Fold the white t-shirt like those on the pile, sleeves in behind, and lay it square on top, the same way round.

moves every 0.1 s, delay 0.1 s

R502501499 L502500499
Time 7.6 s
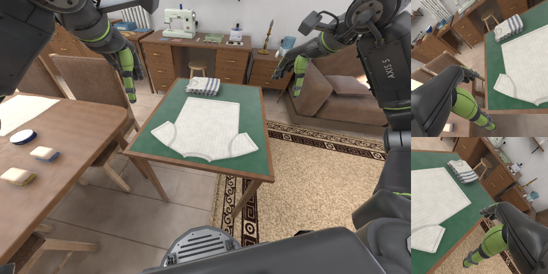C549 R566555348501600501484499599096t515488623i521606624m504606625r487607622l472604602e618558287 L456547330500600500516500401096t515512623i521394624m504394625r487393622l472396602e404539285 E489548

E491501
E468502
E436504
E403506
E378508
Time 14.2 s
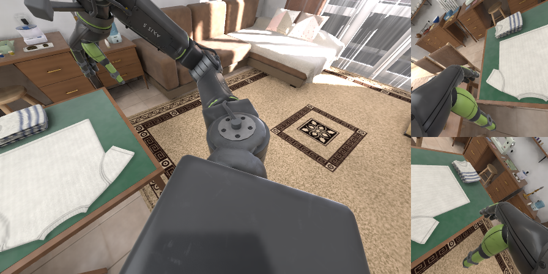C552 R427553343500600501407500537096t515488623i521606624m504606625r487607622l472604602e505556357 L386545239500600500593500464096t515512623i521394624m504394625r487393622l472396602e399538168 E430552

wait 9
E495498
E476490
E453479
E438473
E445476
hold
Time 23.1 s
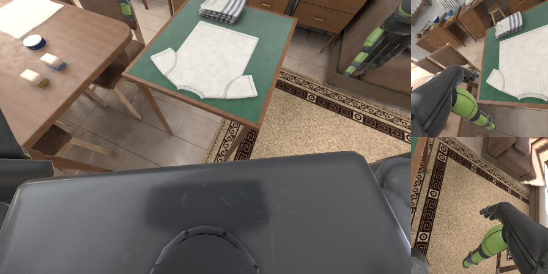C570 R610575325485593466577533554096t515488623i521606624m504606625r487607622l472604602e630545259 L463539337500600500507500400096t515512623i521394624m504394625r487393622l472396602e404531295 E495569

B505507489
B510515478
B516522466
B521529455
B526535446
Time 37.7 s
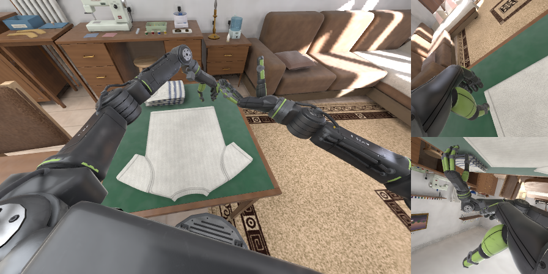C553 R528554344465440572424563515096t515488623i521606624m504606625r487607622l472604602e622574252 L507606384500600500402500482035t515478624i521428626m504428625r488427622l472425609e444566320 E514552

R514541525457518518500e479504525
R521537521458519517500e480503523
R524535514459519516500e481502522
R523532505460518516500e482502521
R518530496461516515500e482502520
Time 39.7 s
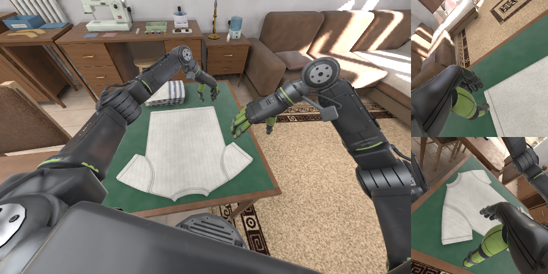C553 R541589315501600504401501490096t515488623i521606624m504606625r487607622l472604602e609578267 L507606384500600500402500482035t515478624i521428626m504428625r488427622l472425609e444566320 E514552

R501499495497499500500
hold
hold
R501502499t500501500i500499500m500499500r500499500l500499500 L501501498
R501507499t500511501i500488501m500488500r500488500l500491505 L501503499
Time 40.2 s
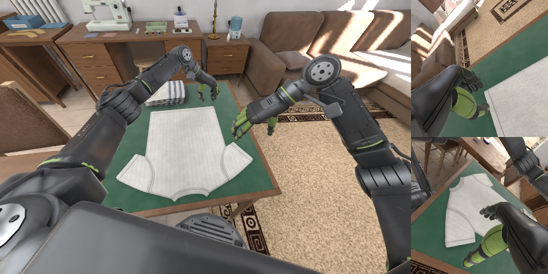C553 R541589313501600500401501489096t515488623i521606624m504606625r487607622l472604602e608578268 L507606384500600500402500482035t515478624i521428626m504428625r488427622l472425609e444566320 E514552

R501512499i500487501 L501506499
R500517498t500515501i500487500m500488500r500489500 L502507499500501500500
R499520498500499501500t500513500i500488500m500488500r500488500l501490503 L502508499
R499522498t500513500i500488500m500488500r500488500l501489502 L502509499
R499524497500499500500t500512500i500487500m500488500r500488500l500488501 L502511499
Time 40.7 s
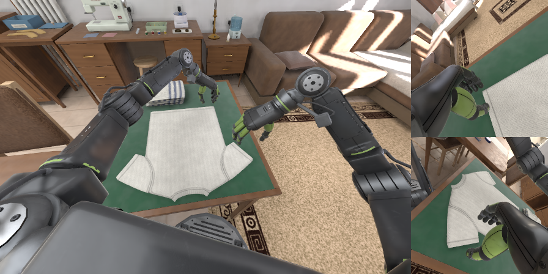C553 R540596313500600500401500488065t515507624i521586625m504588625r488589622l473590609e608582266 L507609384501600500402500483035t515478624i521428626m504428625r488427622l472425609e445567320 E514552

R499525497t500511500i500489500m500488500r500488500l500491500 L503511498
R499525498t500503500i500498500m500499500r500494500 L503511498
R499526498500499500500t501515498i500493499m500496499r500494500l500495500 L502511499501501500500
R499525498t500502500i500498500m500496500 L502510499
R499523498t500502500m500495500 L502510498
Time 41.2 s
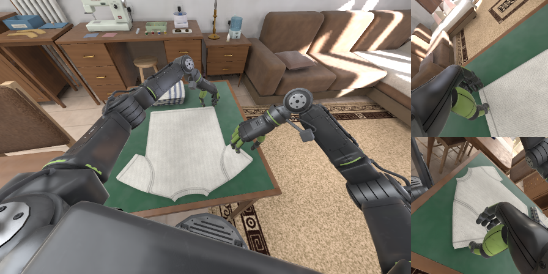C553 R539610313500600500401500487038t516523624i521573625m504577625r488575622l473577609e608588262 L508615384501600501401501483035t515478624i521428626m504428625r488427622l472425609e447570319 E514552

R499520498t500503500i500498500m500499500l500499500 L501509498
R499517499t500499500i500501500m500499500 L501507499
R500514499500499501500i500501500 L502505499
R500508499
R501503499
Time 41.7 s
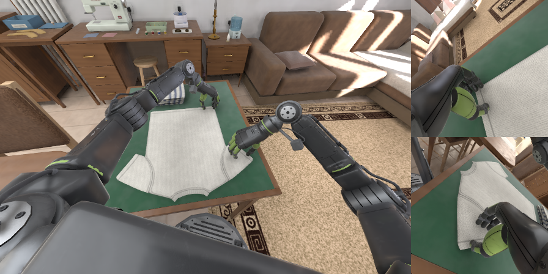C553 R538619312500600499401500486036t515522624i521573625m504573625r488574622l473576609e607592260 L509619384501600501401501483035t515478624i521428626m504428625r488427622l472425609e448572319 E514552

hold
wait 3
R501503499 L500502499
R501504499 L501504499
R501505499 L501505498
R501505499 L501505498
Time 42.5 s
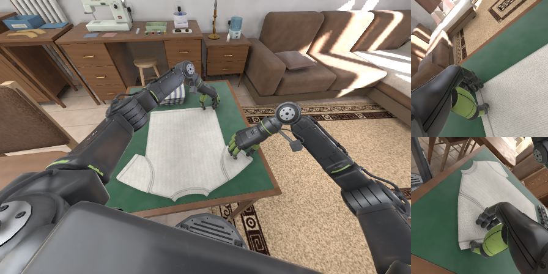C553 R538620312500600500401500486037t515521624i521573625m504573625r488574622l473576609e606593260 L509620384501600501401501483035t515478624i521428626m504428625r488427622l472425609e448572319 E514552

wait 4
L500504498
hold
Rt500499500
R500503499t500504500i500496500m500495500r500495500l500495500 Lt500494500i500505500m500505500r500505500l500505500
R499503499 L499504498
R498504499i500496500m500495500r500495500 L498504498t500498500i500501500m500501500r500507500l500506500
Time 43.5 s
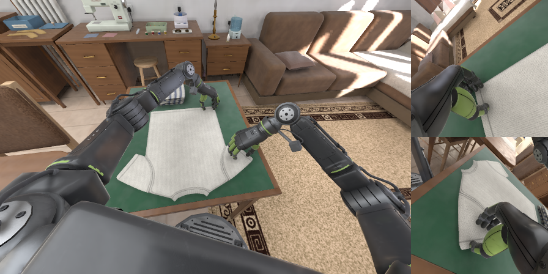C553 R538620313500600500401500486036t515521624i521572625m504572625r488573622l473575609e606593260 L509620385500600501401501483034t515478624i521429626m504429625r488428622l472426609e448572319 E514552

R498504499t500504500i500496500m500497500r500497500l500497500 L498504498t500494499i500503500m500501500r500506500l500506500
R499503498m500498500 L498504497t501490498i500505499m500502499r500505500l500505500
Rt500499500i500501500m499500500r500497500l500496500 Lt501489498i500506499m500503499
Rt500504500i500498500m500499500r500495500l500494500 Lm500503499r500502500l500502500
R501504499500500500500t501509498i500496499m500497499r500495500 Li500503499m500502500r500502500l500502500
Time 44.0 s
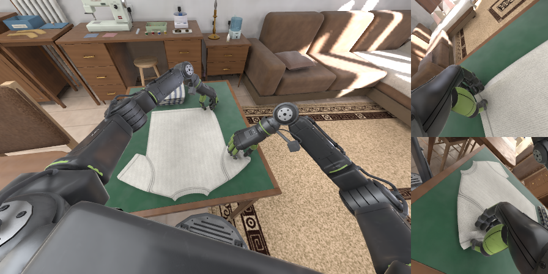C553 R537620313500600500401500486027t515525624i521567625m504567625r488567622l472569609e606593260 L507620384501600501401501483018t515468623i521436625m504434625r488437622l472435609e447573319 E514552

Rt501510498i500495499 Lt499500500i500501500r500502500l500502500
Rt501508498i500496499m500497499r500498500l500498500 Lt500502500r500502500l500502500
Rm500498500 Lt500503501
Rr500498500 Li500499500r500501500
Rt500502500i500498500l500499500 Lt500500501i500501500m500501500
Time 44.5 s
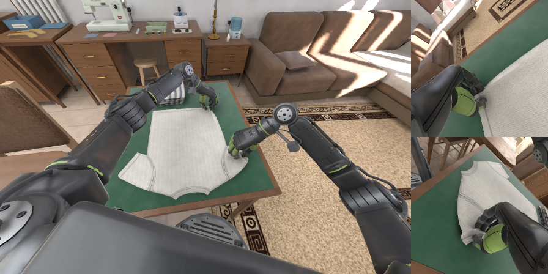C553 R537620313500600500401500486013t516535622i521563624m504563624r488561622l472563609e606593260 L507620384501600501401501483014t516466623i521438625m504436624r488440622l472438609e447573319 E514552

R500503498m500499500l500499500 L499503498t500495499i500503500m500502500l500501500
R499503498t500502500i500497500m500498500r500499500l500498500 L497503498r500501500
R498503498t500502500r500498500 L497503498t500495499i500503499m500502500l500502500
R498502498t500502500i500498500m500498501l500498500 L497503497t500496499i500503499m500502500r500502500
Rt500502500i500499500r500498500 Lm500502500
Rt500502499i500499500m500499500r500498500l500498500
